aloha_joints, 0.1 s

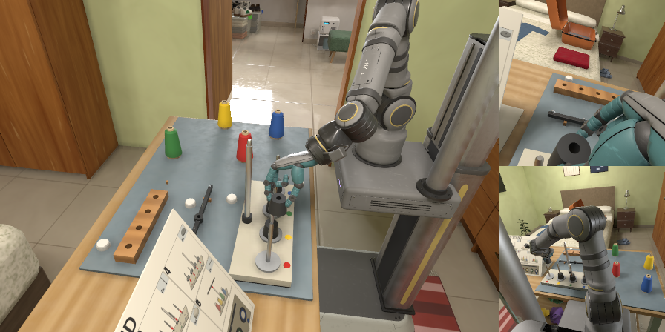R joints -18 13 48 115 -69 45 138, 356 373 204, 15 45 -88, 95 -31 0, 16, tips 13 20 105, 13 59 105, 6 38 52. Torso joints 530. Base. Camera 373 889 662, 7 -80 -59, -99 -11 3
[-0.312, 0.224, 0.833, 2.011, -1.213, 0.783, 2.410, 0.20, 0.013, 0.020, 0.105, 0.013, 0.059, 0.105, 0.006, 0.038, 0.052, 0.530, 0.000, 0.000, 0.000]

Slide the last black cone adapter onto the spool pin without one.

[-0.344, 0.278, 0.827, 1.946, -1.235, 0.830, 2.410, 0.01, 0.014, 0.031, 0.102, 0.014, 0.049, 0.102, 0.006, 0.038, 0.052, 0.530, 0.000, 0.000, 0.000]
